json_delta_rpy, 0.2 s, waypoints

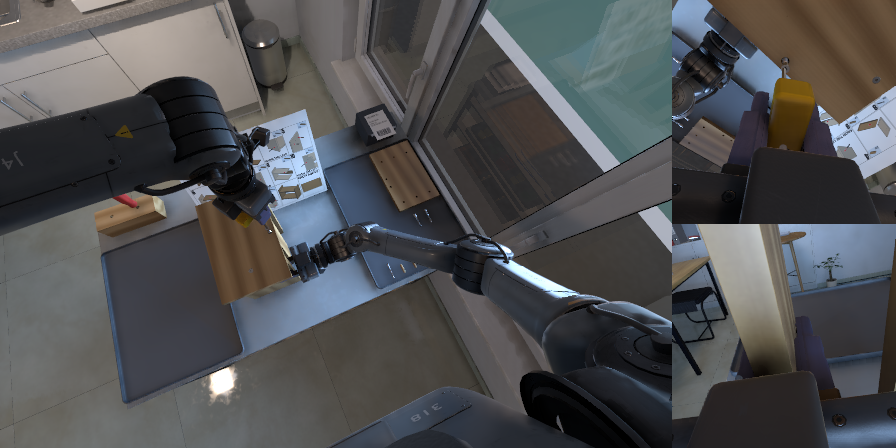R 389 89 191, 2 100 0, 100 -2 0, 20. L 459 37 439, 0 0 -100, 84 54 0, 26. Base. Camera 209 -21 962, 30 -13 -94, -40 -92 0

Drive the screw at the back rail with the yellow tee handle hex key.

{"right": {"position": {"x": -0.8, "y": 0.6, "z": 0.2}, "rotation": {"roll": 0.1, "pitch": 0.1, "yaw": 0.3}, "grip": 0.00}, "left": {"position": {"x": 1.0, "y": 2.0, "z": 0.2}, "rotation": {"roll": 0.0, "pitch": 0.1, "yaw": 49.8}, "grip": 0.00}, "base": {"forward": 0.5, "left": 0.3, "turn_left": 0.0}}
